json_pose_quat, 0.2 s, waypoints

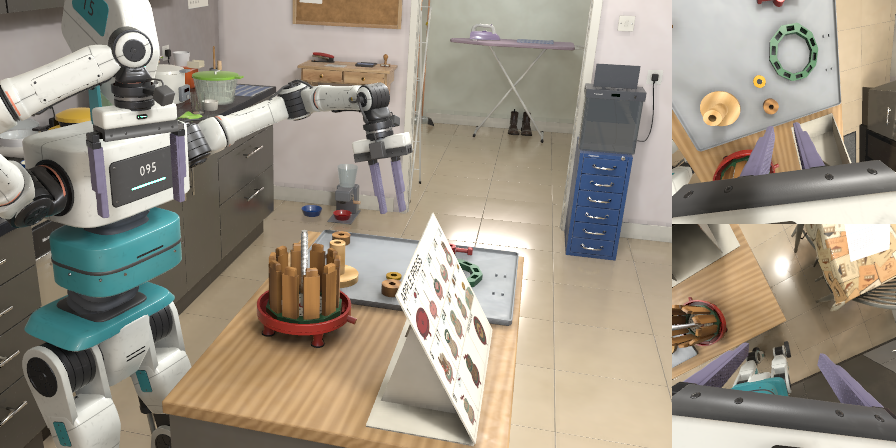R 360 -230 1260, 0 0 -100, -34 -94 0, 128. L 541 384 1106, 27 -6 -96, 95 18 26, 35. Base. Camera 1248 -1099 1679, -47 81 -35, 86 51 2
{"right": {"position": [0.360, -0.230, 1.260], "rotation": [0.000, -0.985, 0.174, -0.001], "gripper": 0.128}, "left": {"position": [0.541, 0.384, 1.106], "rotation": [0.127, 0.638, 0.757, 0.064], "gripper": 0.035}, "base": [0.000, 0.000, 0.000]}

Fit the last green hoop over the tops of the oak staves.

{"right": {"position": [0.360, -0.231, 1.260]}, "left": {"position": [0.551, 0.429, 1.069], "rotation": [0.139, 0.582, 0.801, 0.018]}}
